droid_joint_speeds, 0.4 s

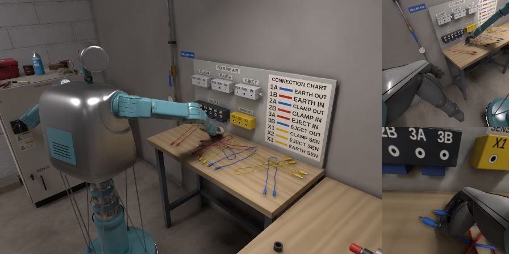R joints 78 34 -115 51 27 -17 138, 691 -330 1, 39 43 -81, 74 -68 0, 1, tips 17 34 106, 19 56 108, 6 44 64. L joints -20 54 49 128 101 -87 1, 307 350 230, -18 -38 -91, -91 42 0, 96, tips 15 12 123, 21 -106 124, 4 -106 125. Torso joints 317. Base. Camera -717 -1038 790, 77 49 -41, 51 -86 -6

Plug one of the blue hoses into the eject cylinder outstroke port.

[-0.23, 0.52, 0.64, 0.68, -0.68, -0.20, 0.34, 0.99, 0.001, -0.012, 0.007, -0.002, 0.012, 0.007, 0.000, 0.000, 0.000, 0.00, 0.00, 0.00, 0.00, 0.00, 0.00, 0.00, 0.00, 0.000, 0.000, 0.000, 0.000, 0.000, 0.000, 0.000, 0.000, 0.000, 0.000, 0.000, 0.000, 0.000]
